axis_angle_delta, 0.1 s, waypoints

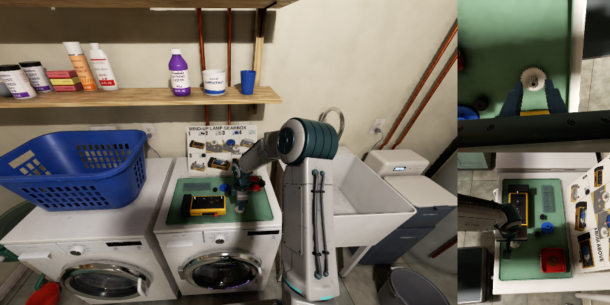R 535 41 48, 0 0 -100, -100 5 0, 32. Base. Camera 11 142 715, 82 -7 -57, -9 -100 0

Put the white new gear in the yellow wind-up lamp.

position: -0.1 0.2 -1.8; rotation: 0.03 0.44 0.90 0.2
base: 0.0 0.0 0.0
